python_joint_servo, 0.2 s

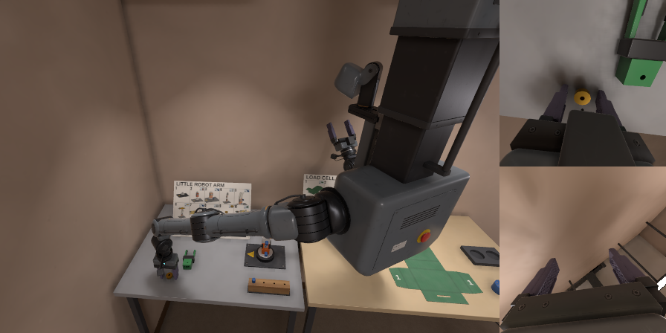R joints 0 -5 3 132 -6 5 -1, 503 -247 600, 68 0 73, 0 100 0, 94. L joints 60 46 -97 26 -58 16 46, 466 619 14, 0 0 -100, -48 -87 0, 54. Torso joints 486. Base. Camera -361 591 1017, 79 -35 -50, -40 -92 1
right.servo_j([0.003, -0.089, 0.059, 2.303, -0.101, 0.086, -0.025])
right.gripper.move(0.094)
left.servo_j([1.043, 0.808, -1.697, 0.450, -1.005, 0.272, 0.811])
left.gripper.move(0.054)
torso.move(0.486)
base.move(0.000, 0.000, 0.000)

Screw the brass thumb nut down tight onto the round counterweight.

left.servo_j([1.042, 0.809, -1.696, 0.452, -1.005, 0.271, 0.812])
left.gripper.move(0.020)
